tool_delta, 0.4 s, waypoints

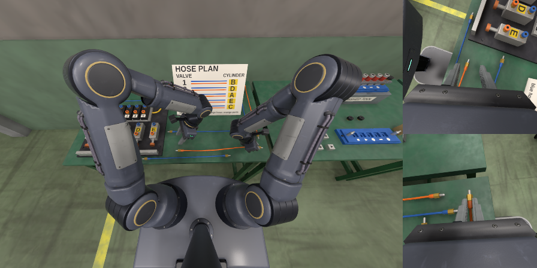R 298 658 301, 63 78 -1, -1 0 -100, 10. L -106 579 311, -47 87 -13, -27 0 96, 42. Base. Head 0 60. Camera 715, 0 87 50, 100 0 0

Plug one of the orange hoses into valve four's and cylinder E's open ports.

R517502446499443499490 L452480535483518524500 B500500500
